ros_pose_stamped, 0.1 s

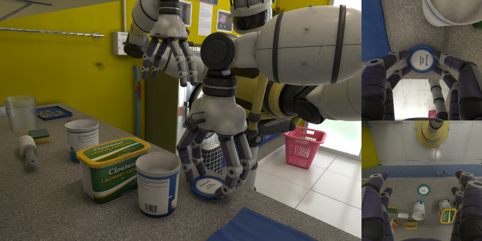R 468 0 262, 0 0 -100, -39 92 0, 202, tips 29 -117 235, 29 116 235, -29 116 235, -29 -116 235. L 496 439 40, 0 0 -100, 39 -92 0, 73, tips 30 48 235, 29 -51 235, -29 -51 235, -29 52 235. Camera 818 938 382, -39 -87 -29, -92 40 4
right_pose: {position: {x: 0.4675, y: 0.0003, z: 0.2616}, orientation: {x: 0.201, y: -0.980, z: 0.000, w: 0.000}}
right_gripper: {position: 0.2017}
right_thumb: {thumb_x: 0.0295, thumb_y: -0.1166, thumb_z: 0.2347}
right_index: {index_x: 0.0295, index_y: 0.1164, index_z: 0.2347}
right_middle: {middle_x: -0.0295, middle_y: 0.1164, middle_z: 0.2347}
right_ring: {ring_x: -0.0295, ring_y: -0.1164, ring_z: 0.2347}
left_pose: {position: {x: 0.4964, y: 0.4388, z: 0.0400}, orientation: {x: 0.980, y: 0.201, z: 0.001, w: 0.002}}
left_gripper: {position: 0.0733}
left_thumb: {thumb_x: 0.0296, thumb_y: 0.0480, thumb_z: 0.2346}
left_index: {index_x: 0.0295, index_y: -0.0509, index_z: 0.2349}
left_middle: {middle_x: -0.0295, middle_y: -0.0507, middle_z: 0.2348}
left_ring: {ring_x: -0.0295, ring_y: 0.0521, ring_z: 0.2351}

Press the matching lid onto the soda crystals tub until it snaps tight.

right_pose: {position: {x: 0.4673, y: 0.0003, z: 0.2617}, orientation: {x: 0.201, y: -0.980, z: 0.000, w: 0.000}}
left_pose: {position: {x: 0.4983, y: 0.4403, z: 0.0687}, orientation: {x: 0.980, y: 0.201, z: 0.001, w: 0.001}}
left_gripper: {position: 0.0586}
left_thumb: {thumb_x: 0.0295, thumb_y: 0.0415, thumb_z: 0.2334}
left_index: {index_x: 0.0295, index_y: -0.0384, index_z: 0.2327}
left_middle: {middle_x: -0.0295, middle_y: -0.0385, middle_z: 0.2328}
left_ring: {ring_x: -0.0295, ring_y: 0.0381, ring_z: 0.2330}
